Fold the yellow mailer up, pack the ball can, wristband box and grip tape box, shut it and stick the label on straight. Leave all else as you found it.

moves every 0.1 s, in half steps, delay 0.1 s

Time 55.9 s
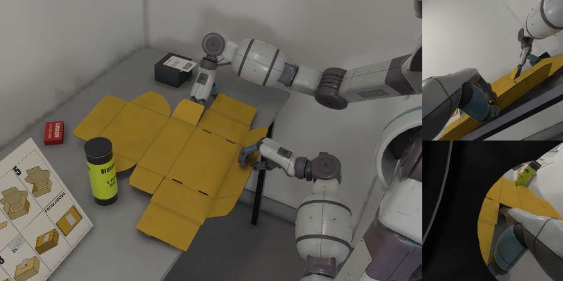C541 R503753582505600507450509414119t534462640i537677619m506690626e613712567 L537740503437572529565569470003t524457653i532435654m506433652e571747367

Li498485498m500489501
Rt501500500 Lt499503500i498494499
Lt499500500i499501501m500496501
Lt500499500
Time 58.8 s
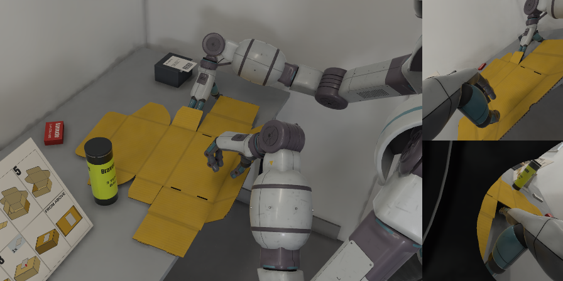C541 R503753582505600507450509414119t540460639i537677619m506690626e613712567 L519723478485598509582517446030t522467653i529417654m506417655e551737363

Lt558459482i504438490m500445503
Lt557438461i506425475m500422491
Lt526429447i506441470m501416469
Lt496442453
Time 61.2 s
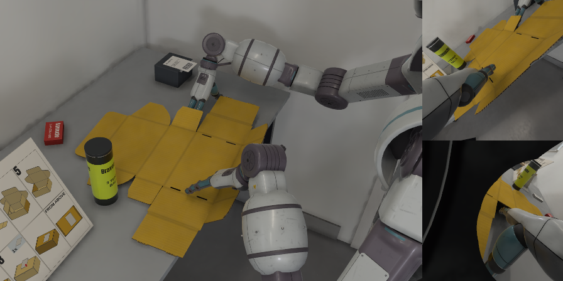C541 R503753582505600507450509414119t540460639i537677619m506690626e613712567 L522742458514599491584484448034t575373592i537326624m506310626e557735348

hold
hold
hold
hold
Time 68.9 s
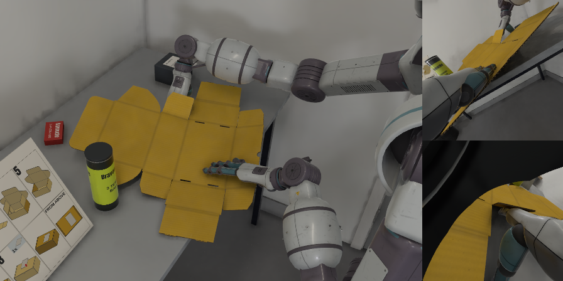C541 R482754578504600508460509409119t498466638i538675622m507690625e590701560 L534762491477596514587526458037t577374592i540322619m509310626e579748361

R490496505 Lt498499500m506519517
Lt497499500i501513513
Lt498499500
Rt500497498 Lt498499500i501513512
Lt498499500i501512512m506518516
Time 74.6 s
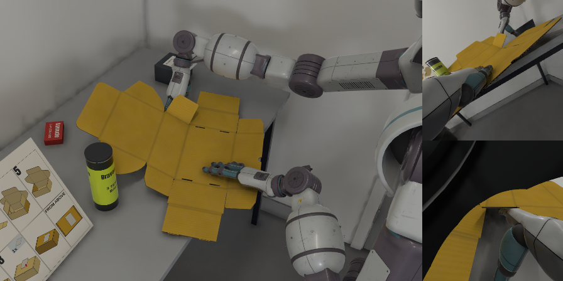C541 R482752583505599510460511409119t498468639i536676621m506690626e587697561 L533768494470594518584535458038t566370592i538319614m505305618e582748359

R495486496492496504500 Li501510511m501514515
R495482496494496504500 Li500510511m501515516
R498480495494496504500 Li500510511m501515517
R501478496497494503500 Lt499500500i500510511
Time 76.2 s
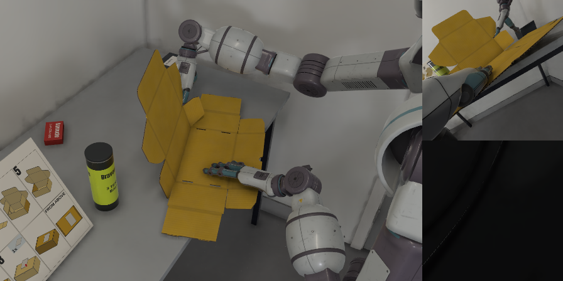C541 R488741580502600506468507405119t498468639i535676622m506690626e592698565 L533767494469593519584536459032t566370592i538324621m506311627e582748359

R517492495 Li499509509
R517494494498494499500 Li499508509
R517494494 Lt499500500i499508508m501518516
R515494493497494501500
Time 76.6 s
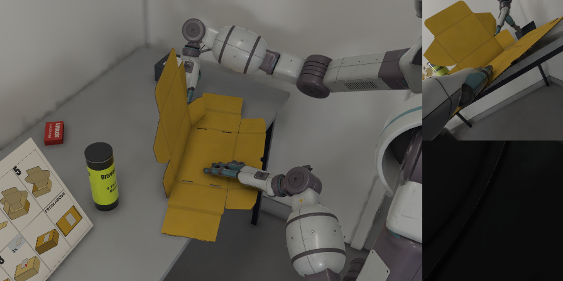C541 R491740580502600507470507405119t498468639i534676622m506690626e595700566 L533767494469593519584536459033t567371592i538324621m506311627e582748359

R515494495 Lm501517516
R510496497500496500500 Li499507507
Lm501516515
hold
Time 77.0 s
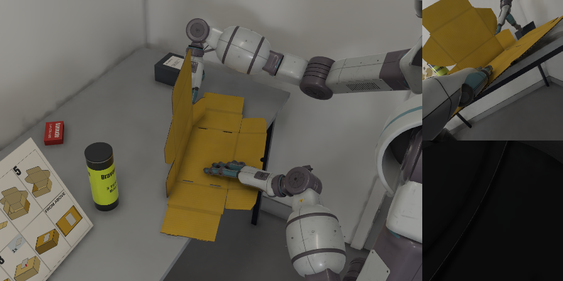C541 R494740579501600506471507404119t498468639i534675622m506690626e598702566 L533767494469593519583537459032t566370591i538324621m506311627e582748359

Li499507507
R499500497 Li499506507m501516515
R498504499
R496510499 Li499506506
R496514501 Lm501515514
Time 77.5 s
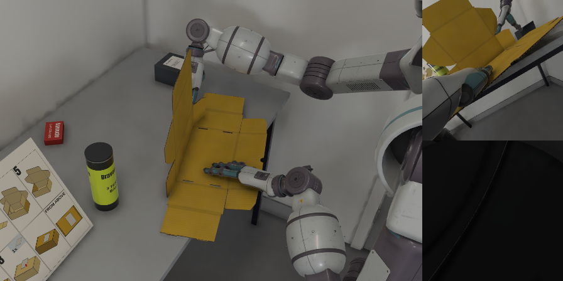C541 R494740580502600506471507404119t498468639i534676622m506690626e598702566 L533767494469593519583536458033t566370591i538323621m506311627e582748359

R497516501
R500516500
R501516498
R503512499 Li499505505
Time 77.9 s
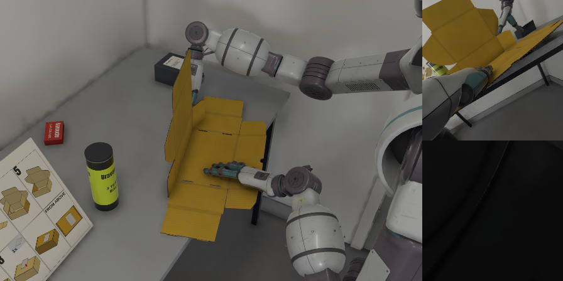C541 R494744580502600505472505404119t498468639i534677620m506690626e598702566 L533767494469593518584536458032t566370591i538324621m506311627e582748359

R505508498
R511504498 Li499504505m502514514
R515500495 Lm502514513
R517498495 Li499503504
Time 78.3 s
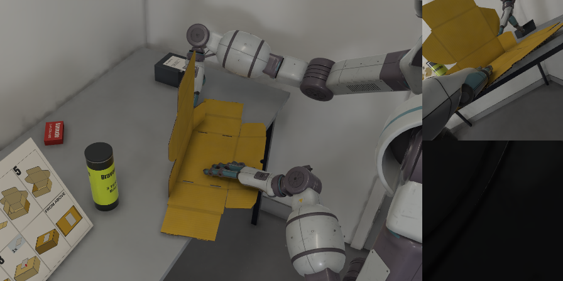C541 R495745581501600505472505404119t498468639i534677620m506690626e599703566 L533768494469594518584535458032t566370591i537325621m506311627e582748359

R515498493 Li499503503
R517500494 Lm502513513
R517500494 Li499502502
R517500494
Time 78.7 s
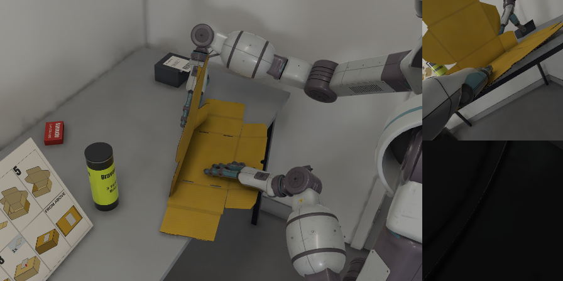C541 R498745580501600505471506404119t498468639i532676621m506690626e603705567 L533768494469594518584535458032t566370591i537324621m506311626e582748359

R517500494 Li499502502m501513513
R517502494 Li499502502
R515502493
R509502493 Li500501502
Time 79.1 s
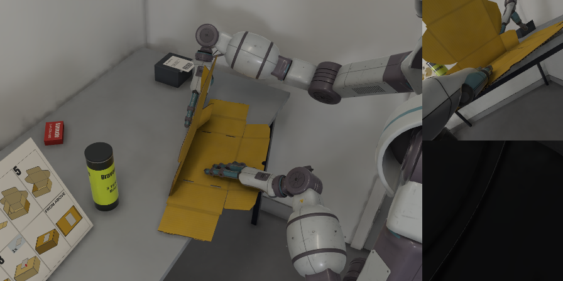C541 R502745580501600506470506405119t498468639i530676621m506690626e607707567 L533768494469593518584536458033t566370591i537324621m507311626e583748359

Li500501501
Lm500512512
Li500501500
R501504496501492498500 Li500501501
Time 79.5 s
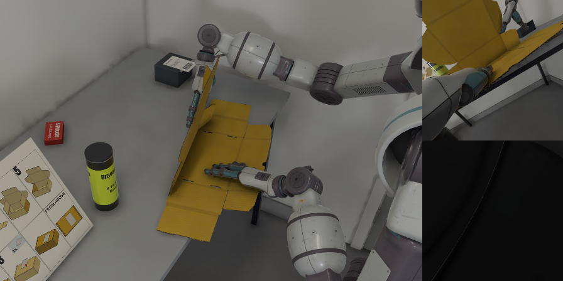C541 R503745579501600505470505405119t498468639i530676621m506690626e608708568 L533768494469593518584536459033t566370591i537323620m507311626e583748359

R499510497498492499500 L496522501i501501501
R496516501493492502500 L496524501i501502502
R497520503491492501500 Li501501502
R498520506493490502500 L496524501
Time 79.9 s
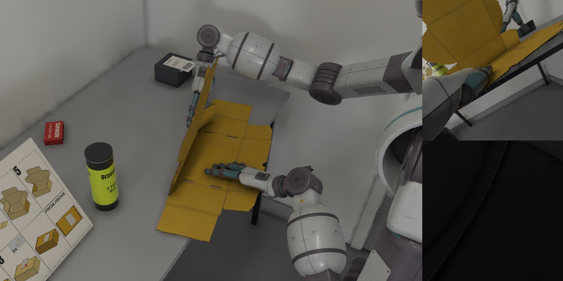C541 R503746580500600502472502404119t498468639i531676621m506690626e607707567 L533768494469593518584536459033t566370591i537323620m507311626e583748359

R498520506495490502500 L496524501m499512512
R502516505495492502500 L496526501i500501501
R508512501497492501500 Li501500500m498512512
R513508500
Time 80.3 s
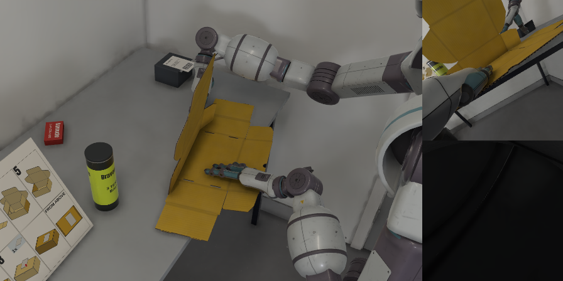C541 R502749580499600496475495403119t498468639i532678619m506690626e605707567 L534768494469593518583536458034t566370591i538322619m507310625e583748359

L494524500i500501501m498513513
Li500502502
Lm498514514
Lm497514515
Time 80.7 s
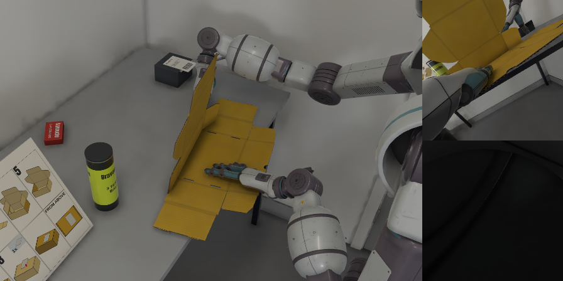C541 R504749580499600495475495403119t498468639i531678619m506690626e606707567 L534769494469593518583536458035t566370591i538322618m507309624e583748359

R498504499502492501500 Li499503503m497515515
R492500499502486501500
R483494500502482501500 Lt500500501
R478490501502480501500 Li500503503m497515515
R478488501502482501500
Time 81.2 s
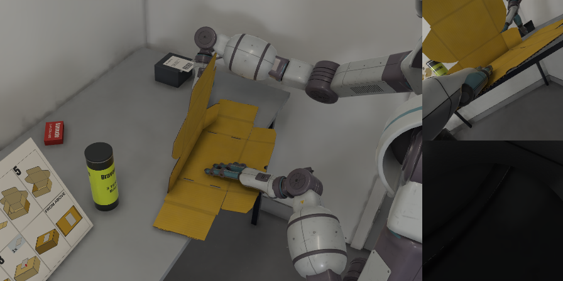C541 R502748580499600495481495402119t498468639i532676621m506690626e602705567 L534769494468593518583536458034t566371592i537322619m507310625e583748359

R484484498502486501500 Li500503504m497515515
R488480498502490501500 Lt500500499m497516515
R492478499500492500500e490480509 Lm497516516
R494478498
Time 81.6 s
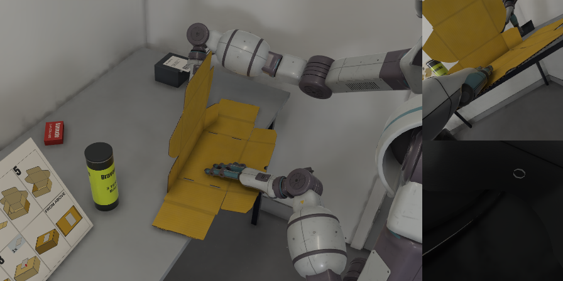C541 R498744580499600496489496401119t498468639i535676621m506690626e597701566 L534769494468593518583537458034t566371592i537323619m507310625e583748359

R496478499500494500500e499480515
R497478497
R499476497e503482516
R501478496498496499500
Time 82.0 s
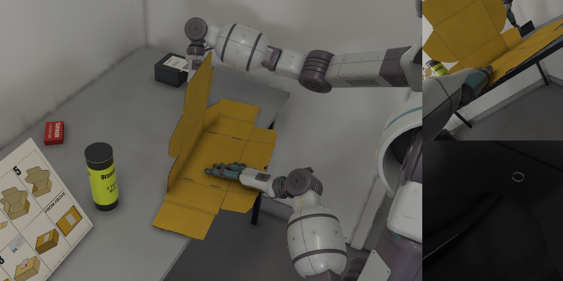C541 R498739579499600497492496400119t498468639i535676621m506690626e597697569 L534768494468593518583537458034t566371591i537323620m507310625e583748359

R503476499e506484517
R503478497
R504476499e511486517 Lm496516516
R507480498e513484517
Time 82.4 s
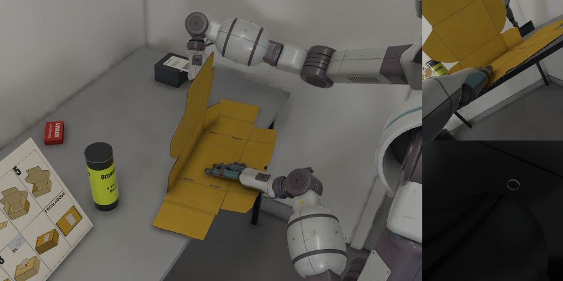C541 R498734579499600496493496400119t498468639i534676621m506690626e598694572 L534769494468593518583537458034t566371591i537323620m507310625e583748359

R510482497498500499500 Li500503503m496517516
R512490496e522496516
R518498496498502499500
R522502497500504500500
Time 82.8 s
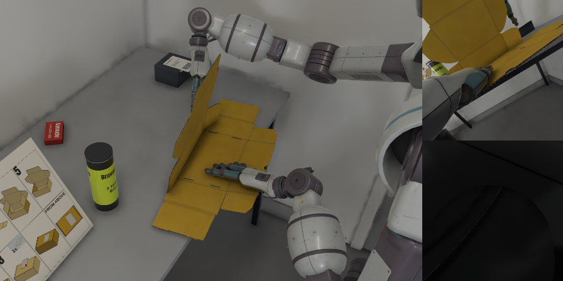C541 R500730577500600496492496400119t498468639i534676621m506690626e602692576 L534768494468593518583537458034t566371591i537323620m506310625e583748359

R523502496499504502500
R525502496497502501500 Li501502503
R525504496498502499500
R525506496498504499500
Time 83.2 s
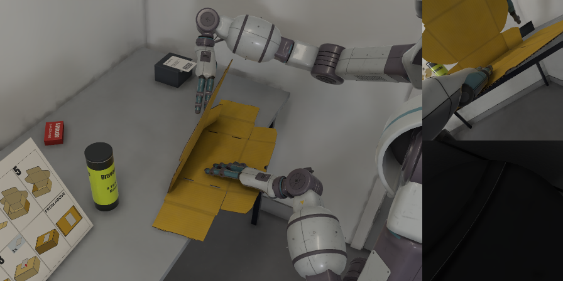C541 R505729576499600496487496401119t498468639i534677620m506690626e609695578 L534768494468593519583537458034t566371591i537323619m506310625e583748359

R524508498500504500500 Li501502502
R524510498500504500500
R523512496500502500500
R524514494498502499500 Lt500500501i500503503
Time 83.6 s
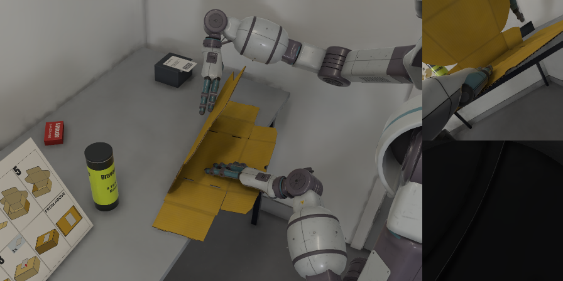C541 R510730575499600496482496402119t498468639i532678619m506690626e615698579 L534768494468593519583537458034t566371591i538322619m506310625e583748359

R523514496500502500500 Li500504504m497518517
R525514496502502501500
R527514497502504501500
R525514494502504501500 Li501504504
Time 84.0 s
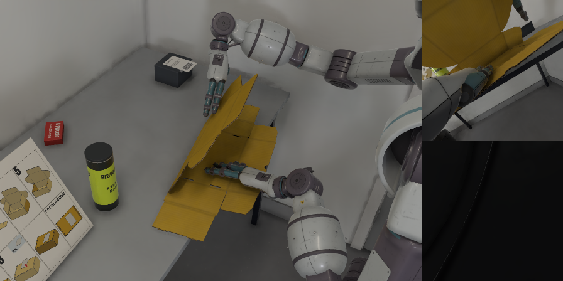C541 R515731574499600495477495403119t498468639i533679618m506690626e622701580 L534768494468593518583537458034t567371592i538323619m506310625e583748359

R523512496500504500500 Lt500500499
R518512496500504500500 Li500504504
R509508499 Li500504505
hold
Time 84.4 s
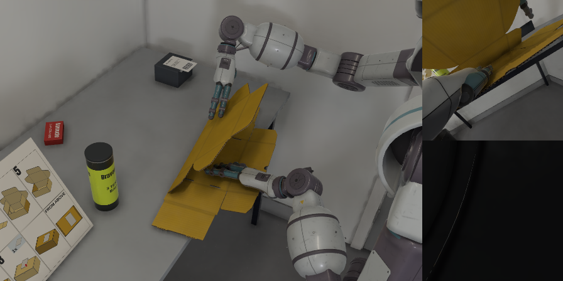C541 R521734573499600496473496404119t498468639i536678619m506690626e630704581 L533768494468593518583537458033t566371592i538324620m506310626e583748359

hold
Li500502503
hold
R497506503
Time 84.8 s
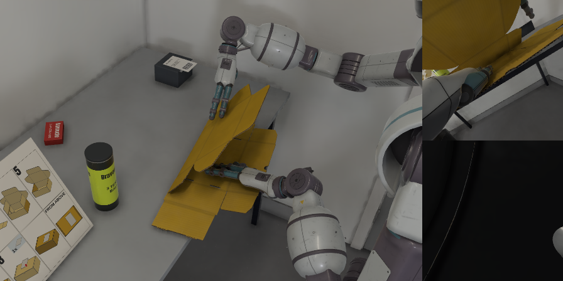C541 R521734573498600496473496404119t498468639i536678619m506690626e630704581 L534768494468593518583537458033t567371591i538323620m506311626e583748359

R495508502 Li500502502
Li500503503
Li500501501
Li500502502
hold
R500504500501502498500 Lm497517517
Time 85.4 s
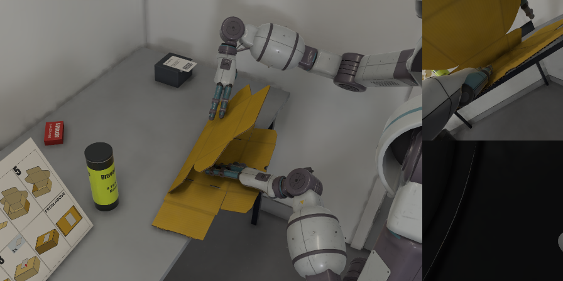C541 R521734573498600496473495404119t498468639i537678619m506690626e630704580 L534768494468593518583537458034t567371591i538323620m506310626e583748359

R507508498501506498500
R511510498503508499500
R516512497502508501500 Li500502502m497517516
R516512497502508501500 Lm497516516
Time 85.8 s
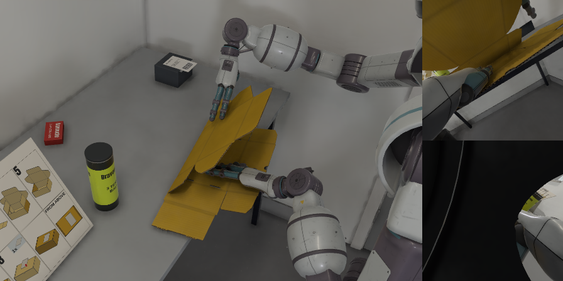C541 R523735572499600496468496405119t498468639i537678619m506690626e632705581 L534768494468593518583537458034t567371591i538323620m506310626e583748359

R516514497501508498500
R514512497501508498500
R514512497503508499500 Lm498517516
R514510497502508501500 Lt500500501m498518516
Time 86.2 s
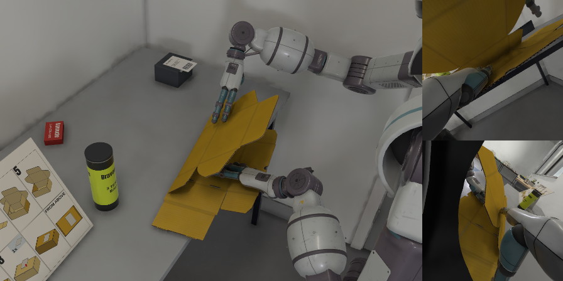C541 R527737571499600497462497407119t498468639i537678619m506690626e638706581 L534769494468593518583536458034t567371591i538323619m506310625e583748359

R514514497501508498500
R512516496503506499500
R512516496503506499500
R514516497503508499500
